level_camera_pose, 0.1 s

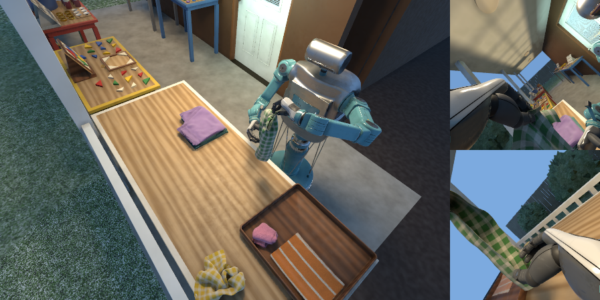R 237 949 876, 54 0 -84, -84 0 -54, 26, tips 15 27 124, 21 67 125, 4 67 125. L 258 692 810, -40 77 50, 48 64 -60, 0, tips 16 -37 125, 22 -48 125, 5 -46 125. Base. Camera 1970, 3 77 64, 100 -4 0
R559737469554500416416500446026t500500500i500500500m500500500 L564673452460577550548564440000t500500500i500500500m500500500 B500500500

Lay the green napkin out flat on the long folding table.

R563737464554500416416500446026 Lt500484495i498508496m500503498
